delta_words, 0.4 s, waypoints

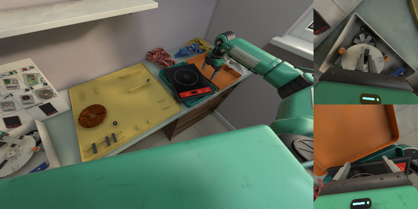R 349 476 576, 0 100 0, 26 0 -96, 100. L -629 477 122, 1 100 0, 96 0 -28, 13. Base. Camera 1361, 0 83 55, 100 0 0

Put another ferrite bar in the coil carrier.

R right 0 tipaway 0 L left 4 down 18 near 1 tipaway 0 close 13 B500500500
